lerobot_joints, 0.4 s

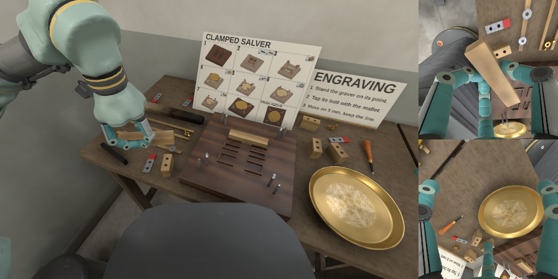R joints 92 104 -65 125 -133 146 55, 223 -502 966, 0 0 -100, 0 100 0, 142, tips 0 -82 147, 71 41 147, -71 41 147. L joints 93 39 -65 127 -128 142 42, 370 167 980, 3 0 -100, 99 11 3, 19, tips 0 27 146, 6 -11 140, -6 -11 140. Torso joints 257. Base. Head 0 49. Camera 102 -1 1289, 66 0 -75, 0 -100 0
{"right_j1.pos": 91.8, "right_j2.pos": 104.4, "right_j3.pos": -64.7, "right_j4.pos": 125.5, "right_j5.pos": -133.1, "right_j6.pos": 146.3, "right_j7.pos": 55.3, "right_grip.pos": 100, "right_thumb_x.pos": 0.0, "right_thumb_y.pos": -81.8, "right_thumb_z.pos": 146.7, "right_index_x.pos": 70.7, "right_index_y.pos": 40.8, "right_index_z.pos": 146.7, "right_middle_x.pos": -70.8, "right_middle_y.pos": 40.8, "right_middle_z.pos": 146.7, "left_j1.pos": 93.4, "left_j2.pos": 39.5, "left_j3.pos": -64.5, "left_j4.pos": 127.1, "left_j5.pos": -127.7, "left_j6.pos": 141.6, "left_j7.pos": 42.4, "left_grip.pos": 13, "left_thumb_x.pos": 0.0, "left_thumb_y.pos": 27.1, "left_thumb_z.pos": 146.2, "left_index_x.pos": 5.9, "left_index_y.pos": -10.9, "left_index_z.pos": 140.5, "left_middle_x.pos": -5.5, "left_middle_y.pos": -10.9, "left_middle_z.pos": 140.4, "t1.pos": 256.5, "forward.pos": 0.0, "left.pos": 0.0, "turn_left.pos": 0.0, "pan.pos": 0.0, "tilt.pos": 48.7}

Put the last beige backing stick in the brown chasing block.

{"right_j1.pos": 91.7, "right_j2.pos": 104.4, "right_j3.pos": -64.5, "right_j4.pos": 125.5, "right_j5.pos": -133.1, "right_j6.pos": 146.6, "right_j7.pos": 55.2, "right_grip.pos": 100, "right_thumb_x.pos": 0.0, "right_thumb_y.pos": -81.8, "right_thumb_z.pos": 146.7, "right_index_x.pos": 70.7, "right_index_y.pos": 40.7, "right_index_z.pos": 146.8, "right_middle_x.pos": -70.7, "right_middle_y.pos": 40.7, "right_middle_z.pos": 146.8, "left_j1.pos": 94.5, "left_j2.pos": 18.2, "left_j3.pos": -68.1, "left_j4.pos": 116.4, "left_j5.pos": -131.0, "left_j6.pos": 138.1, "left_j7.pos": 42.6, "left_grip.pos": 3, "left_thumb_x.pos": 0.0, "left_thumb_y.pos": 2.4, "left_thumb_z.pos": 134.8, "left_index_x.pos": -4.5, "left_index_y.pos": 2.7, "left_index_z.pos": 130.9, "left_middle_x.pos": 5.0, "left_middle_y.pos": 2.7, "left_middle_z.pos": 130.7, "t1.pos": 256.0, "forward.pos": 0.0, "left.pos": 0.0, "turn_left.pos": 0.0, "pan.pos": 0.0, "tilt.pos": 48.7}
